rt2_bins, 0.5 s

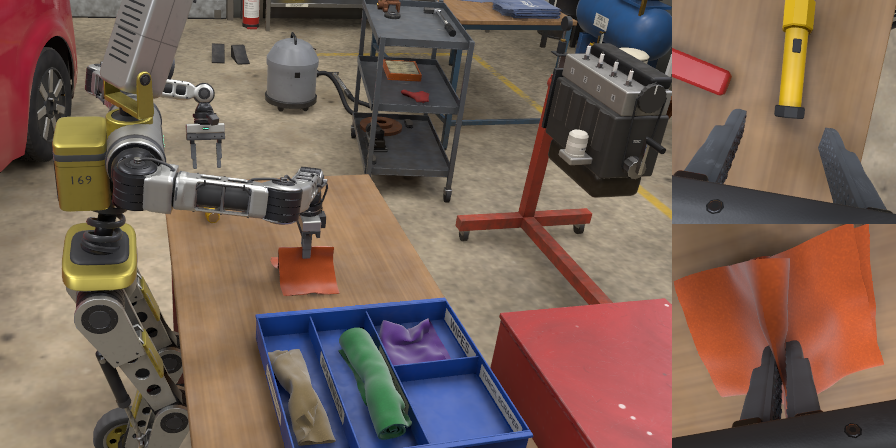R 463 -20 71, 1 0 -100, 2 100 0, 6. L 249 430 118, 1 -37 -93, -100 0 -1, 60. Base. Camera 67 -1705 1130, 24 84 -49, 97 -23 7

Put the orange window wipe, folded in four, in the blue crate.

0 131 121 160 135 127 90 239 128 128 128 128 128 128 116 128 128 128
